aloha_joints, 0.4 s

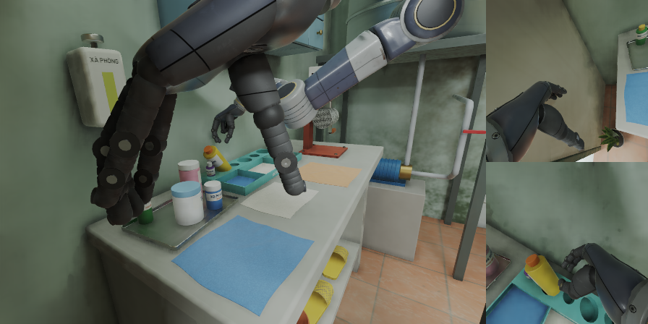R joints 18 59 64 69 -16 -81 -37, 520 -562 143, 16 24 -96, 83 -55 0, 23, tips 16 29 123, 23 67 125, 6 67 124, -10 41 60, -21 40 54. L joints 41 68 -69 110 42 -96 53, 501 142 244, 0 0 -100, -100 0 0, 96, tips 15 12 123, 21 -106 124, 4 -106 125, -13 -107 122, -28 -104 102. Torso joints 565. Base. Camera 488 307 312, -4 -96 -29, -100 6 -5
[0.707, 1.183, -1.207, 1.925, 0.737, -1.667, 0.923, 1.00, 0.015, 0.012, 0.123, 0.021, -0.106, 0.124, 0.004, -0.106, 0.125, -0.013, -0.107, 0.122, -0.028, -0.104, 0.102, 0.313, 1.036, 1.117, 1.203, -0.277, -1.414, -0.644, 0.24, 0.016, 0.029, 0.123, 0.023, 0.067, 0.125, 0.006, 0.067, 0.124, -0.010, 0.041, 0.060, -0.021, 0.040, 0.054, 0.565, 0.000, 0.000, 0.000]

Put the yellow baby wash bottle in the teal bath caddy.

[0.707, 1.183, -1.207, 1.926, 0.737, -1.668, 0.923, 1.00, 0.015, 0.012, 0.123, 0.021, -0.106, 0.124, 0.004, -0.106, 0.125, -0.013, -0.107, 0.122, -0.028, -0.104, 0.102, 0.313, 1.041, 1.113, 1.206, -0.280, -1.419, -0.641, 0.33, 0.015, 0.024, 0.124, 0.023, 0.070, 0.125, 0.006, 0.070, 0.125, -0.010, 0.041, 0.065, -0.021, 0.040, 0.059, 0.565, 0.000, 0.000, 0.000]
